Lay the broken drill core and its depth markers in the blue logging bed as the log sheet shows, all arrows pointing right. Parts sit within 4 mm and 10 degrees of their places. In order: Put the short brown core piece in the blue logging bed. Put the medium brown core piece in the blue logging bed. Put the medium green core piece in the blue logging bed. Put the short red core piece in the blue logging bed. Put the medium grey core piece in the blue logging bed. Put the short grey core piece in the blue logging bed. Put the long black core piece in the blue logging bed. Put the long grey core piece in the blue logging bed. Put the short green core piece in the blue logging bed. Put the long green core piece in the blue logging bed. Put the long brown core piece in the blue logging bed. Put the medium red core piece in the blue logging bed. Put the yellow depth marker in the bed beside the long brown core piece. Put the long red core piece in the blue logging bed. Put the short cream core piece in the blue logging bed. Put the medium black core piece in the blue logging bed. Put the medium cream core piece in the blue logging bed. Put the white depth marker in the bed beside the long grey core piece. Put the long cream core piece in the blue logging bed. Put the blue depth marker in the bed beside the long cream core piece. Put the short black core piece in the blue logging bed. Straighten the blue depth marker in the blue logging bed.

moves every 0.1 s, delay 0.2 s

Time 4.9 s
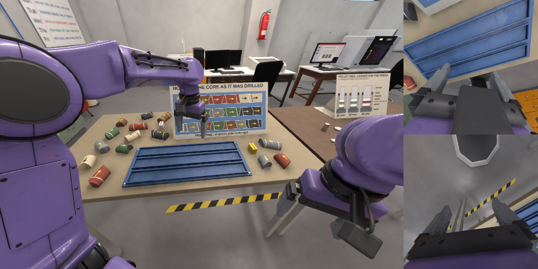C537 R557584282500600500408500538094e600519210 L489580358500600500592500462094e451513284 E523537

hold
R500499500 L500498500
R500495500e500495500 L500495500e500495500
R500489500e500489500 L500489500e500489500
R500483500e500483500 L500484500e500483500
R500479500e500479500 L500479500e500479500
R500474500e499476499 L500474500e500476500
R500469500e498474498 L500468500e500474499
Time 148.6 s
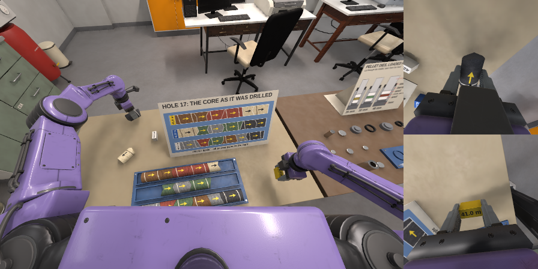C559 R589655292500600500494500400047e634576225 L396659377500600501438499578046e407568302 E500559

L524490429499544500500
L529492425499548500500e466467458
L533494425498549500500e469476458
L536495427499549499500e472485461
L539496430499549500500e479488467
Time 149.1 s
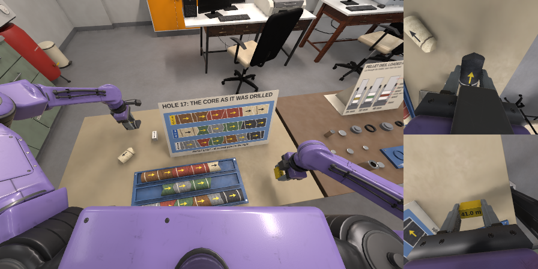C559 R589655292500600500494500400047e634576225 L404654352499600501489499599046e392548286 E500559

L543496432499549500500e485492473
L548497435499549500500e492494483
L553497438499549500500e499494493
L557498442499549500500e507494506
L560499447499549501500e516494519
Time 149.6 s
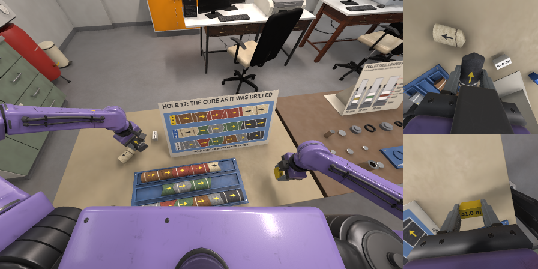C559 R589655292500600500494500400047e634576226 L422652322500600501560499580046e383542271 E500559

L563500451499549500500e527495532
L567501457499549500500e539496542
L570501462499549500500e552498548
L573502467499549500500e562502550
L576502471499550499500e570507546
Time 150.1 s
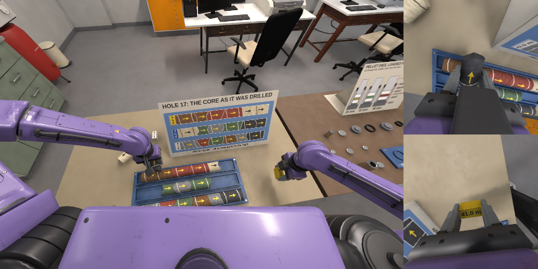C559 R589655292500600500494500400047e634576226 L449652299499600501599501517046e392539281 E500559

L578503476499549499500e573512540
L579504481500549499500e574517533
L580505485500549499500e573522525
L581506489500549499500e569527519
L579506493499547499500
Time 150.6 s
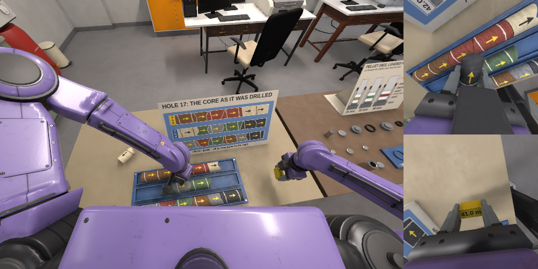C559 R589655292500600500494500400047e634576225 L482654287498600500583502445046e422542301 E500559

L571505496499542499500
L558504498499535499500e541525503
L541503499500524498500e527520501
L525502500500515498500
L512500500500507499500
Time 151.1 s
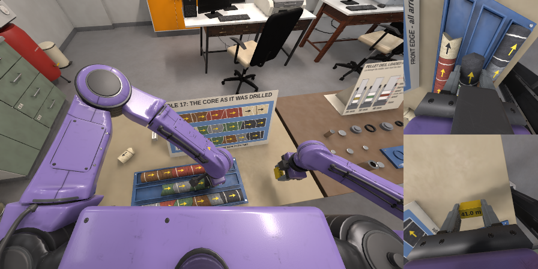C559 R588655292500600500494500400047e634576225 L514656285499600500530501405046e449553306 E500559

hold
hold
hold
hold
hold
hold
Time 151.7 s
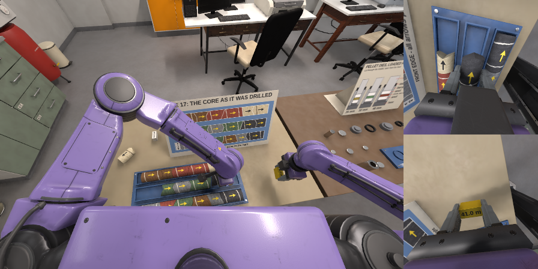C559 R589655292500600500494500400047e634576225 L521657285500600500517500401046e453557306 E500559

L500509500
L500519501
L499526500e505518502
L498525501
L497521499
L498517500
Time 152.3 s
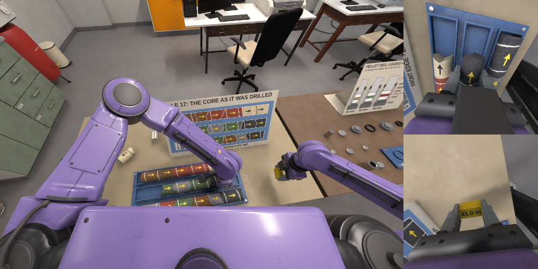C559 R589655292500600500494500400047e634575225 L521664285500600500517500401046e455560307 E500559

L499511499
L500506500
hold
hold
hold
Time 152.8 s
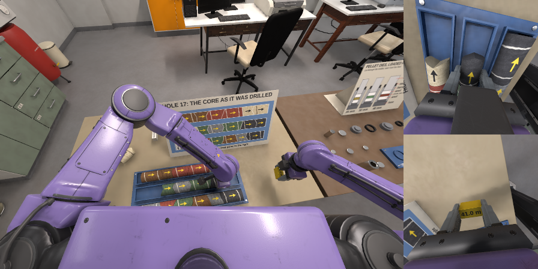C559 R589655292500600500494500400047e634576225 L521670285500600500517500401046e457565307 E500559

hold
hold
R500498500 L500499500
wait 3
L500500500500500500515
L500500500500500500512
hold
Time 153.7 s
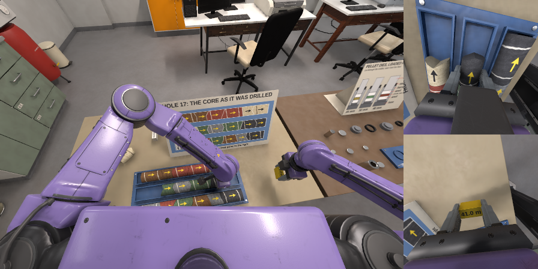C559 R589655292500600500494500400047e634576225 L521670285500600500517500401046e457565307 E500559

hold
L499497500
L499491500
L499483500
L500476500
